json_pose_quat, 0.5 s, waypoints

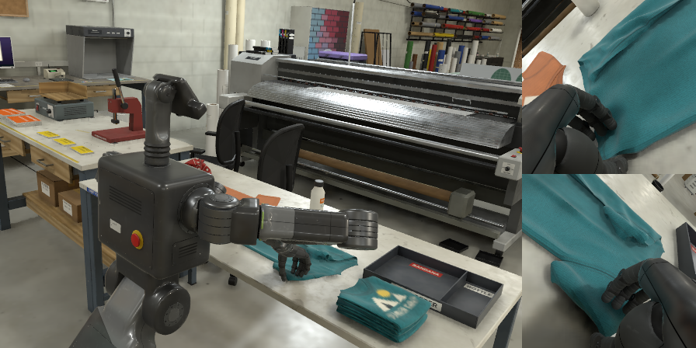R 405 -155 17, 4 0 -100, 100 0 4, 37, tips 15 21 124, 21 73 125, 4 73 125, -13 73 122, -27 75 109. L 473 151 16, 4 0 -100, -100 -1 -4, 34, tips 15 -22 124, 21 -71 125, 4 -71 125, -13 -71 121, -28 -74 110. Base. Camera -656 -939 778, 71 63 -31, 67 -74 6
{"right": {"position": [0.405, -0.155, 0.017], "rotation": [0.014, 0.706, 0.708, 0.014], "gripper": 0.037, "thumb": [0.015, 0.021, 0.124], "index": [0.021, 0.073, 0.125], "middle": [0.004, 0.073, 0.125], "ring": [-0.013, 0.073, 0.122], "little": [-0.027, 0.075, 0.109]}, "left": {"position": [0.473, 0.151, 0.016], "rotation": [0.015, -0.710, 0.704, -0.015], "gripper": 0.034, "thumb": [0.015, -0.022, 0.124], "index": [0.021, -0.071, 0.125], "middle": [0.004, -0.071, 0.125], "ring": [-0.013, -0.071, 0.121], "little": [-0.028, -0.074, 0.110]}, "base": [0.000, 0.000, 0.000]}

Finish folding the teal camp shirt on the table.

{"right": {"position": [0.405, -0.155, 0.012], "index": [0.021, 0.074, 0.126], "little": [-0.027, 0.076, 0.109]}, "left": {"position": [0.473, 0.151, 0.012], "gripper": 0.033, "thumb": [0.015, -0.023, 0.124], "index": [0.021, -0.071, 0.126], "middle": [0.003, -0.070, 0.126], "little": [-0.028, -0.074, 0.109]}}
